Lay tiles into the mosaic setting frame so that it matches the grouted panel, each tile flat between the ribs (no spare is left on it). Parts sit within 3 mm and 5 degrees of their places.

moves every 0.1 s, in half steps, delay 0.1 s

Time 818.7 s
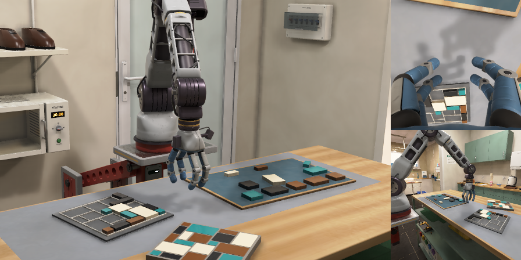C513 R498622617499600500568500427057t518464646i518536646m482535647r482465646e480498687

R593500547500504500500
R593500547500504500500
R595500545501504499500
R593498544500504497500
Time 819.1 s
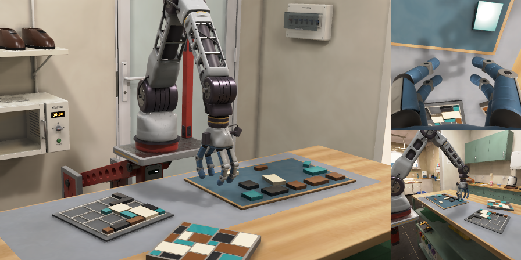C513 R521622628499600500566501425057t518464646i518536646m482535647r482465646e492497693

R593498544500504497500
R592500545500504500500
R593502544500504500500
R593500544501504499500
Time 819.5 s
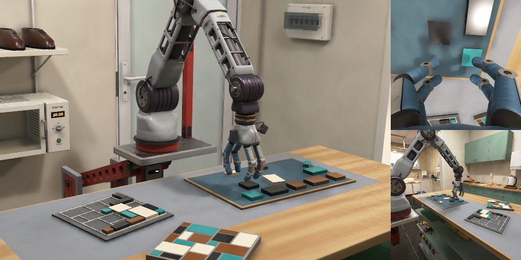C513 R538621636499600500564500423057t518464646i518536646m482535647r482465646e499497696

R592500545501504499500
R592500545500504500500
R592500545500504500500
R592500545501504499500
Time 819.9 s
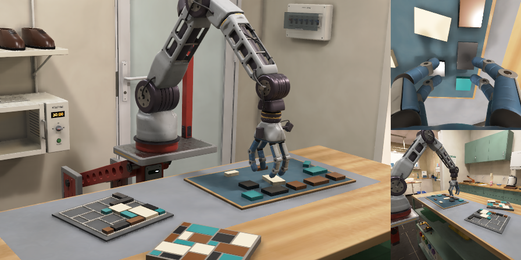C513 R561621647499600500561500421057t518464646i518536646m482535647r482465646e511500701

R593500547500504497500
R595500545
R593502544500504500500
R589506542
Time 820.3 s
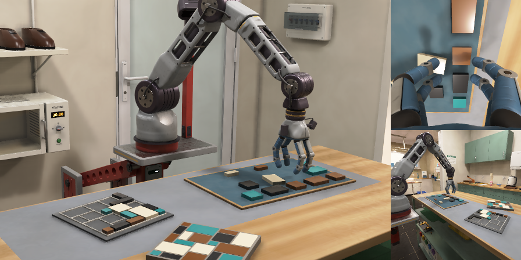C513 R578621656500600500559500419057t518464646i518536646m482535647r482465646e519503704

R579514538501504499500
R553534524
R527550511
R510550505
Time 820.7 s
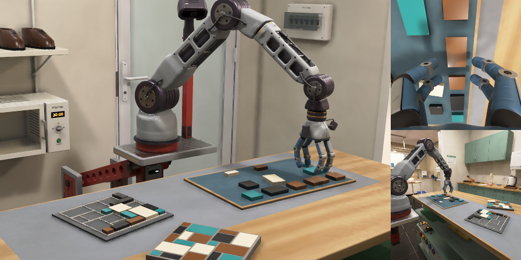C513 R595627664499600500557501418057t518464646i518536646m482535647r482465646e530511705

R503540503
R499524501
R500514500
hold
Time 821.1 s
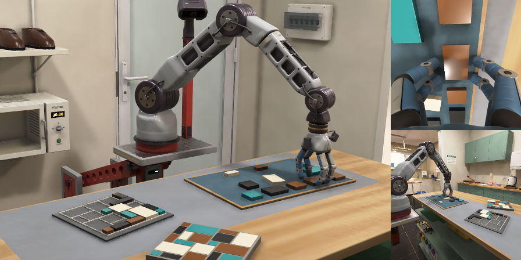C513 R596634665500600501557501418057t518464646i518536646m482535647r482465646e532514704

hold
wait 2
Rt500501500i500498500m500498500r500501500
Rt500505500i500495500m500495500r500505500
hold
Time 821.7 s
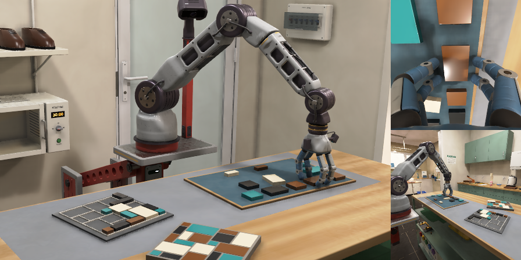C513 R596634664500600500557500418056t518464646i518536646m482535647r482465646e532514704

Rt500505500i500495500m500495500r500505500
Rt500504500i500495500m500495500r500505500
Rt500504500i500495500r500504500
Rt500502499i500497499m500496499
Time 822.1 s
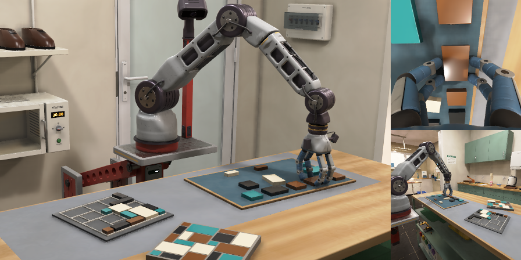C513 R596634664500600500557500418045t518470646i518530646m482530647r482470647e532514704

Rt500505499i500491498m500490498r500510498
Rt500510498i500485496m500484496r500516496
Rt500511497i500484496m500484495r500517495
Ri500485496
hold
Rt500509498m500484496
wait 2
R500492500
R500480500
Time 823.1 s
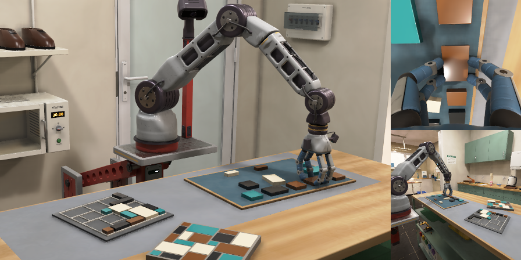C513 R596634664500600501557501418041t518471646i518529646m482528646r482472646e532514704

R500464500
R496456498
R479452492500506500500
R458454485500512500500
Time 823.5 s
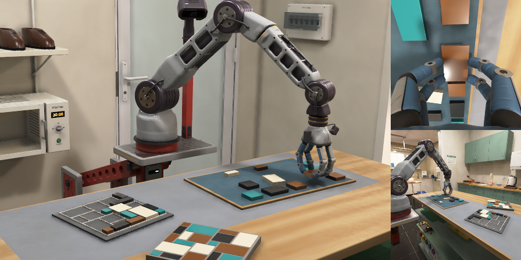C513 R595626664500600500557500418041t518471646i518529646m482528646r482472646e530511705

R431472474500516500500
R412490468500520500500
R399498463500524500500
R398496464500524500500
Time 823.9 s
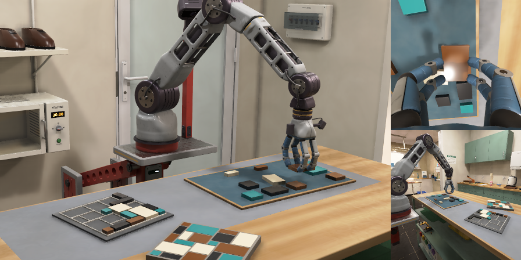C513 R579622658500600500545500411041t518471646i518529646m482528646r482472646e520504705

R401498464499522501500
R401500464500522503500
R401500464501524501500
R401498462500524500500
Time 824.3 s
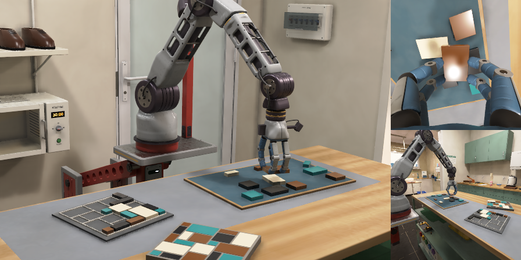C513 R558621651500600500529500404041t518472646i518529646m482528646r482472646e509498702

R399498463499524501500
R401500464499524501500
R401500464500524500500
R401500464501524501500
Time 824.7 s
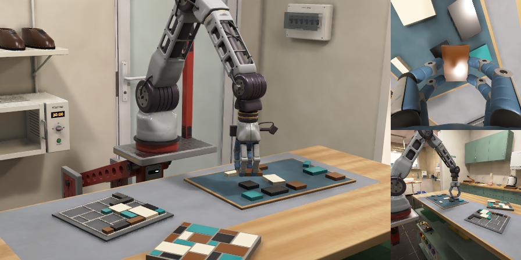C513 R534621642501600500509500400041t518472646i518529646m482528646r482472646e496494699

R401498464500522503500
R401498464499522501500
R401498464500524500500
R402500463500524500500
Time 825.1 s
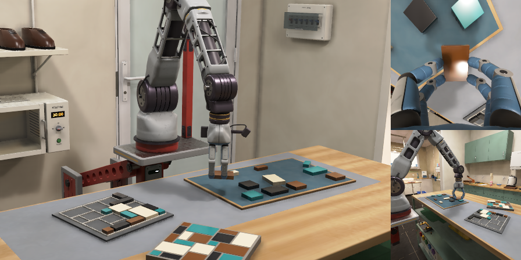C513 R515621635500600500494500400041t518472646i518528646m482528646r482472646e488493697

R402500463499524501500
R402500463499522501500
R402498463501522501500
R402498463501524501500
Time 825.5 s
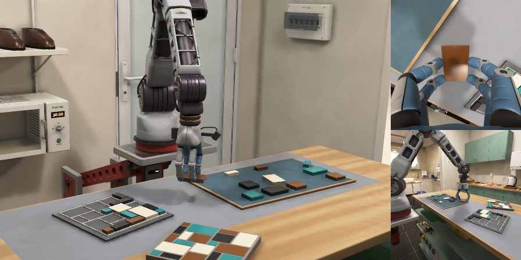C513 R491621626501600501475501403041t518472646i518528646m482528646r482472646e476493692

R402498463499524501500
R402498463499524501500
R402498463499524501500
R402498466500524500500
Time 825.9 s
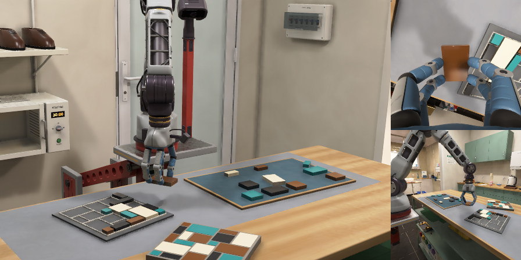C513 R470621618500600500458500409041t518472646i518528646m482528646r482472646e467495688

R401498464501522501500
R399498463500522503500
R399498463499524501500
R402500466500524500500
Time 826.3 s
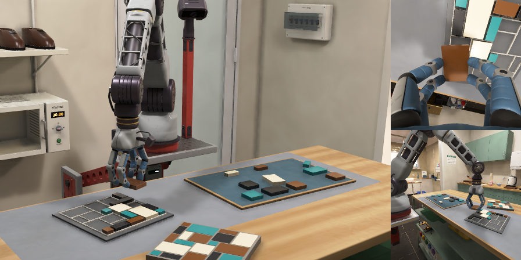C513 R449620610500600500443500418041t518472646i518528646m482528646r482472646e457499683

R413506466500520500500
R427512472499516501500
R454526483499510501500
R479536492499506501500
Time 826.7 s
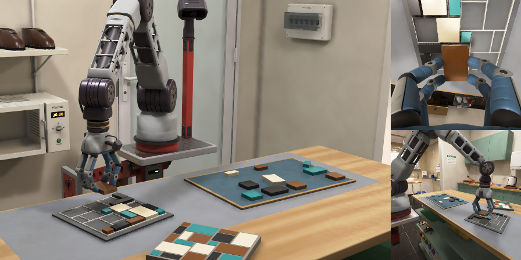C513 R434623604501600500434501425041t518472646i518528646m482528646r482472646e450504678

R496534498
R500522500
R500518500
R500516500
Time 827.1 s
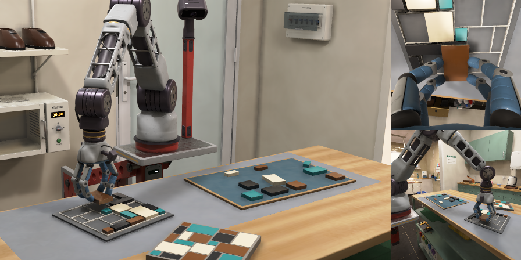C513 R433629604500600500433500426041t518472646i518528646m482528646r482472646e449507675

R500514500
R500512500
R500510500
R501508501
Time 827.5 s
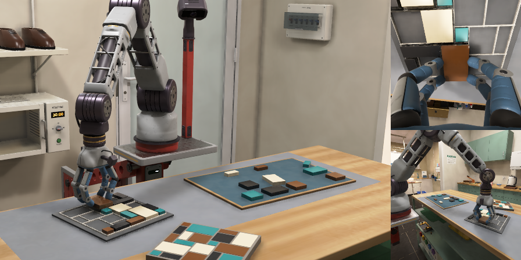C513 R433632604500600500433500426041t518472646i518528646m482528646r482472646e449508674

hold
hold
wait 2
R500500500500498500500
R500502500
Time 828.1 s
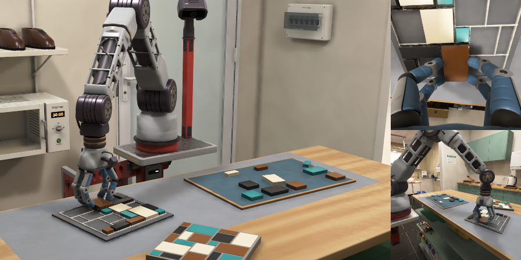C513 R433633604500600500433500426041t518472646i518528646m482528646r482472646e449508674

R500506500
R500506500
R500504500
hold
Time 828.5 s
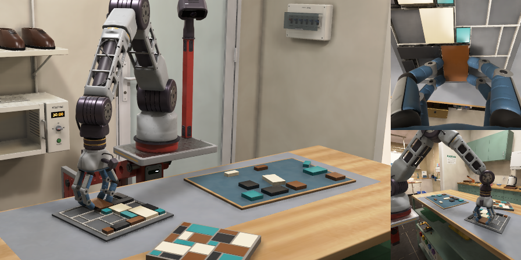C513 R433634604500600500433500425041t518472646i518528646m482528646r482472646e449508673

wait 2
R500500500t500505499i500493499m500492499r500508498
Rt500501500i500499500m500499500r500501500
Rt500499500i500501500m500501500r500499500
hold
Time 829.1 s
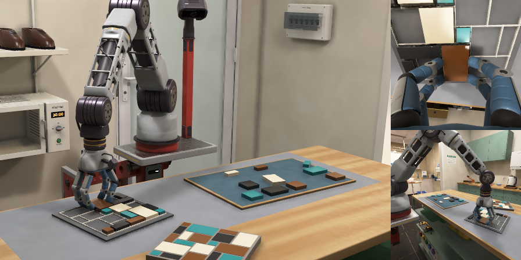C513 R433634604500600500433500425043t518471646i518530646m482529647r482471646e449509673

Rt500499500i500501500m500501500r500499500
Rt500499500r500499500
Rt500495500i500504500m500504500r500496500
Rt500496500
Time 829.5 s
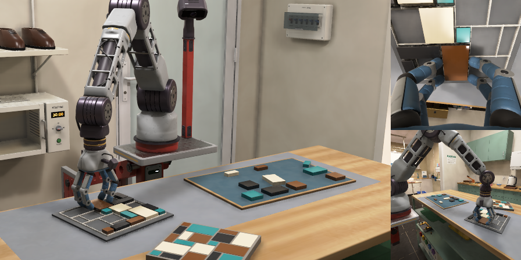C513 R433634604500600500433500425046t518469646i518531646m482531647r482469646e449509673

Ri500503500m500503500r500497500
hold
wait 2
R500492500t500499500i500501500m500502500r500498500
R500482500t500498500i500502500
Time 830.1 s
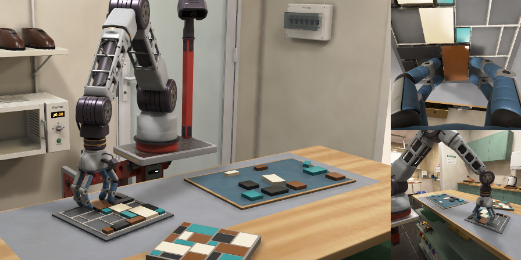C513 R433634604500600500433500425052t518466646i518534646m482534646r482466646e449508673

R499468499
R503458500
R520452503500494500500m500501500
R542456510500486500500
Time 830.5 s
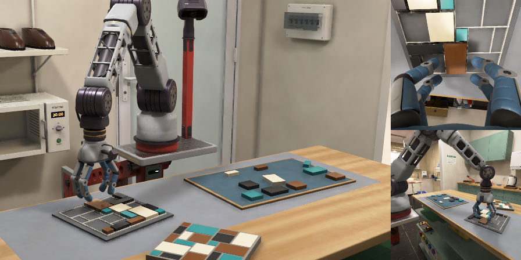C513 R434626604500600500434500425055t518464646i518535646m482535646r482465646e449506676

R569474515500476500500
R589490518501468499500
R597500521501466499500
R598502523500466500500
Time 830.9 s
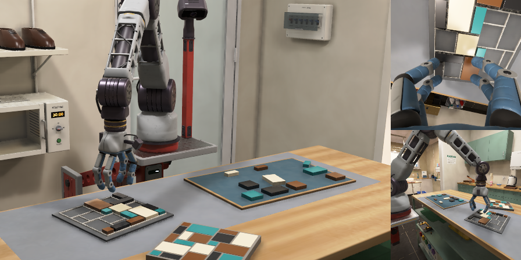C513 R452622608500600500452500412055t518464646i518535646m482536646r482465646e459500682

R600500522500466500500
R600500522500466500500
R598500523500466500500
R598500523501466499500
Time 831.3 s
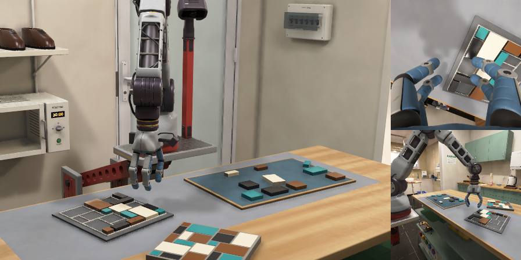C513 R473622613499600499475499403055t518464646i518535646m482536646r482465646e469497685

R598500523501466499500
R597500521501466499500
R597500521500466500500
R597502521500466500500
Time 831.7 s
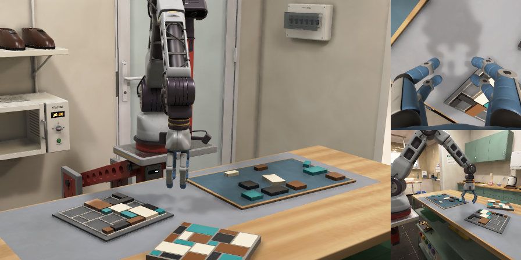C513 R494622618499600500501500400055t518464646i518535646m482536646r482465646e478497687

R597500521501466499500
R598500520501466499500
R598498520500466497500
R598498520499466499500
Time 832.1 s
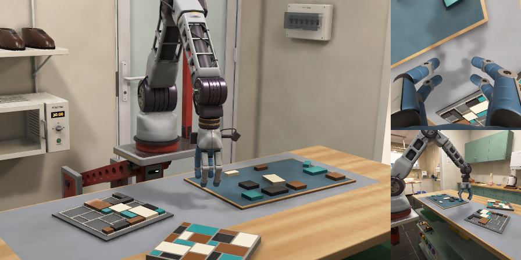C513 R515622622500600500526500403055t518464646i518535646m482536646r482465646e488498689

R598498520500466500500
R598502520501466499500
R591506521501468499500
R583514518499472499500
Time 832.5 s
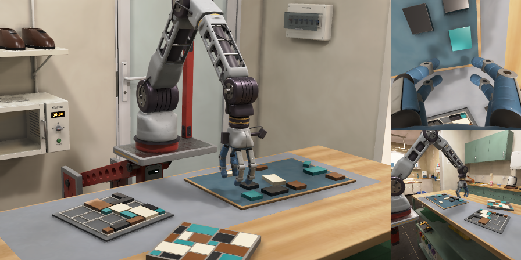C513 R535622627499600500549501413055t518464646i518535646m482536646r482465646e498500690

R556532513499480499500
R527550505
R507550502501498499500
R501540501
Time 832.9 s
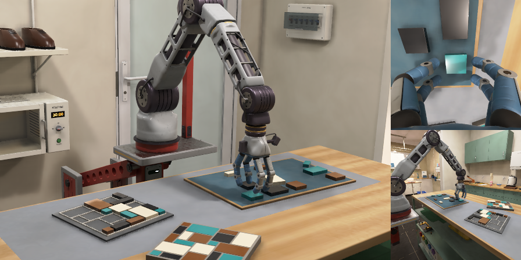C513 R543629629500600500556500417055t518464646i518535646m482536646r482465646e503504688

R500524500
R500512500
hold
hold
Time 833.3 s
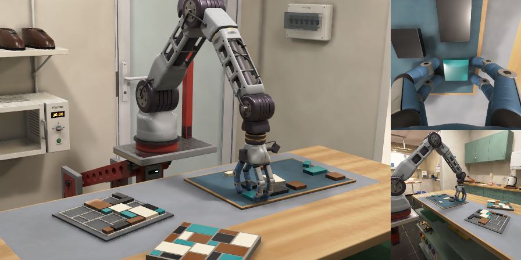C513 R543634629500600500556500417055t518464646i518535646m482536646r482465646e505507686

R500500500
hold
Rt500501500i500499500m500498500r500502500
Rt500505500i500495500m500495500r500505500
hold
Rt500505500i500495500m500495500r500505500
Rt500504500i500495500m500495500r500505500
Rt500501500i500498500m500498500r500502500
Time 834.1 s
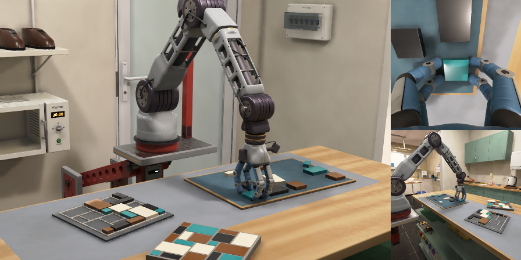C513 R543634629500600500556500417046t518469646i518531646m482531646r482470646e505507686

Rt500504499i500493499m500493499r500507499
Rt500509498i500487497m500486497r500513497
Rt500511497i500483495m500483495r500517495
hold
Ri500485496
Rm500485496
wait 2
R500492500
R500482500
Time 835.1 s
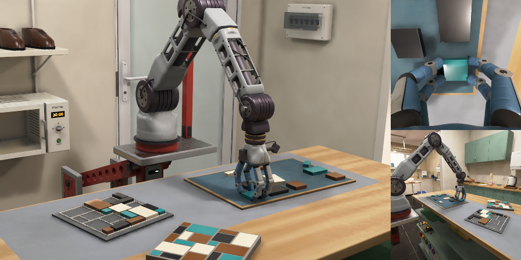C513 R543634629500600500556500417041t518471646i518528646m482528646r482472646e505506686

R499466499
R496456498
R480452497500498500500
R456456494500496500500
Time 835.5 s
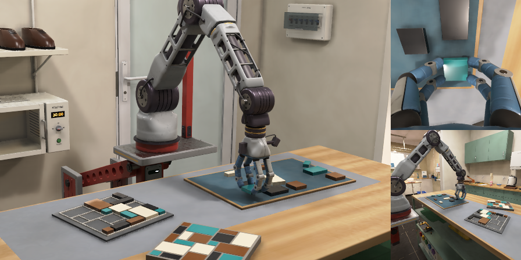C513 R543628629500600500556500417041t518471646i518528646m482528646r482472646e503504688

R428472491500494500500
R407490486500494500500
R397498484499494499500
R396498485496494498500
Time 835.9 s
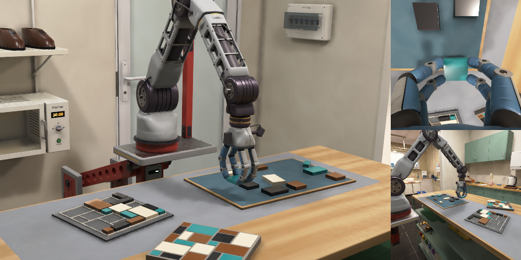C513 R529621626501600500560500420041t518471646i518528646m482528646r482472646e494499691

R397496487496494498500
R397496487496492498500
R397496487494492497500
R398498488494494497500
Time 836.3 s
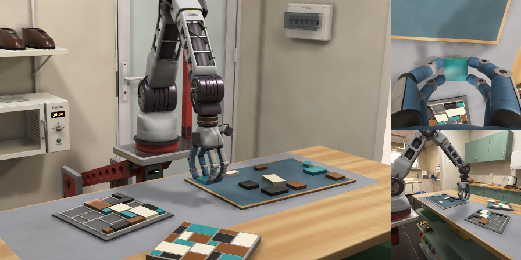C513 R507621623503600497563496423041t518471646i518528646m482528646r482472646e483495692

R398498488494494497500
R396498488494494497500
R394498487496494496500
R396498485495492494500
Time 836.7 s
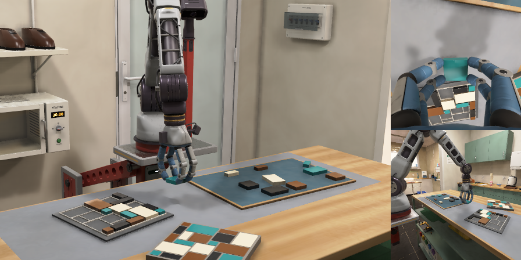C513 R482620620507600493567490427041t518471646i518528646m482528646r482472646e469493692

R397498487493492496500
R397498487494494497500
R397498487496494498500
R397498487497494497500
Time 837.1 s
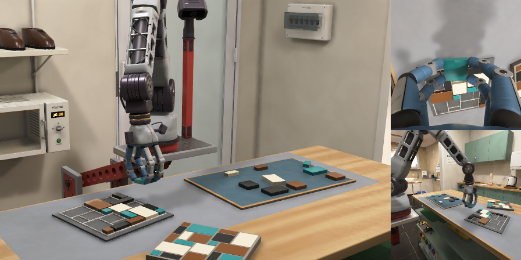C513 R460620617511599490571485431041t518472646i518528646m482528646r482472646e458493692

R407502489497494497500
R423510488497496497500
R452524493
R477536496497498500500
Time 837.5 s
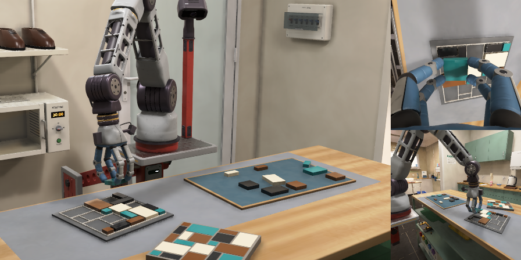C513 R443621615514598488573482434041t518472646i518528646m482528646r482472646e451495690

R494534500
R499522501
R501516499
R501516499
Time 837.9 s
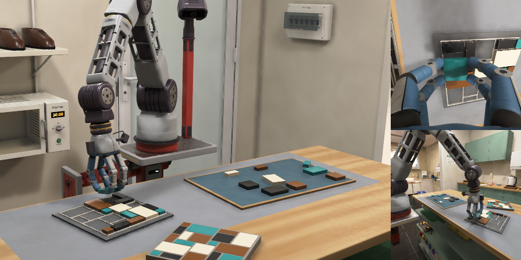C513 R440627614514598487573481435041t518472646i518528646m482528646r482472646e449498686

R500514500
R500512500
R500510500
R500508500
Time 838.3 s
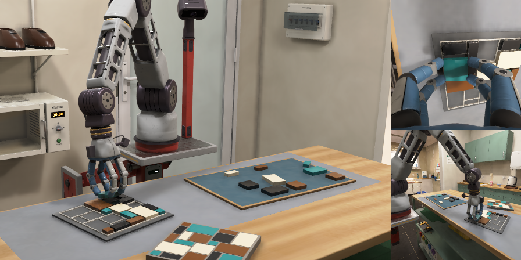C513 R440630614514598487573481435041t518472646i518528646m482528646r482472646e448499684

R500504500
hold
hold
R501500501
R501502501
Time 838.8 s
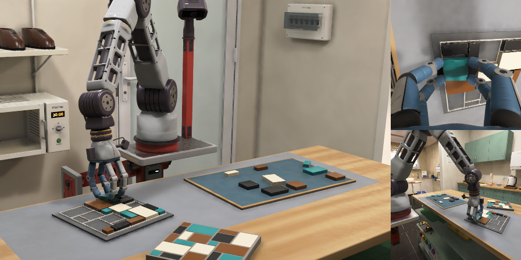C513 R441631614514598487573481435041t518472646i518528646m482528646r482472646e448500684

hold
R499504501
R499506501
hold
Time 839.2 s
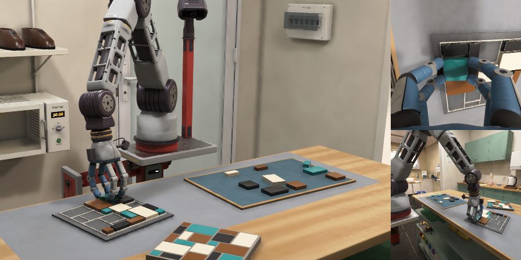C513 R441632614514598487573481435041t518472646i518528646m482528646r482472646e448500683

R500502500
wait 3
Rt500505499i500493498m500492498r500508498
Rt500501500i500499500m500499500r500501500
Rt500499500i500501500m500501500r500499500
hold
Rt500499500i500501500m500501500r500499500
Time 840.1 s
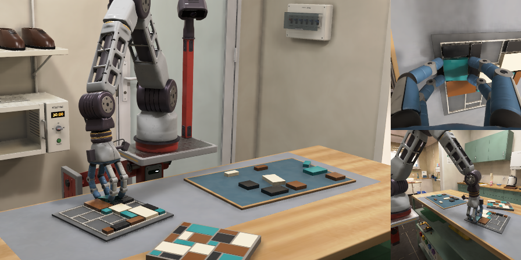C513 R441633614514598487573481435043t518470646i518529646m482530646r482470646e448500683

Rt500499500i500501500m500501500r500499500
Rt500495500i500505500m500505500r500495500
hold
hold
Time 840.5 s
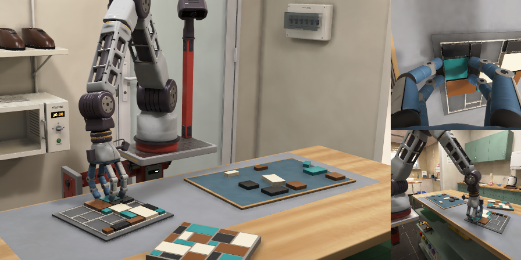C513 R441633614514598487573481435049t518467646i518532646m482532646r482468646e448500683

hold
hold
Ri500501500m500501500
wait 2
R500492500t500499500i500501500m500501500r500499500
R500482500
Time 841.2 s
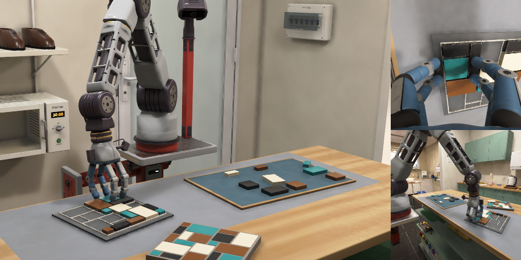C513 R441632614514598487573481435054t518465646i518535646m482535646r482465646e448500683

R500466500
R504456502
R524452508500502500500
R545458516
